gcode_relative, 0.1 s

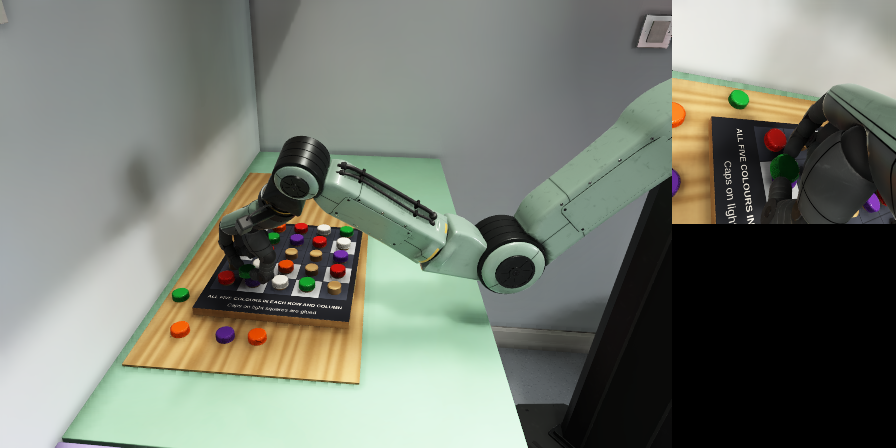R 634 -404 59, 1 0 -100, 27 -96 0, 13, tips 22 33 128, 23 78 130, 8 53 80, -13 50 71. Base. Camera 850 240 527, -46 -75 -48, -85 52 1

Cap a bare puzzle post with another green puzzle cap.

G91 G1 X-20.9 Y-11.0 Z-0.3 A-0.2 B0.1 C-1.3 S10.5
